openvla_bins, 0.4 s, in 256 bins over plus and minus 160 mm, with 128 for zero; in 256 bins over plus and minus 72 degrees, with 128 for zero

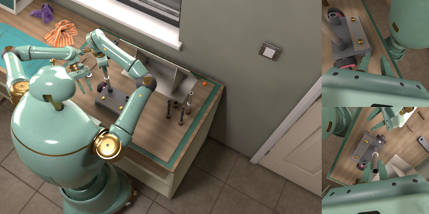R -282 -194 1444, -1 48 88, -31 -84 45, 17. L -401 -91 1578, 37 90 24, -88 42 -23, 30. Base. Camera 2248, 0 -48 -88

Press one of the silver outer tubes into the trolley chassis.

128 130 132 128 128 128 0 128 128 128 128 128 128 71 128 128 128
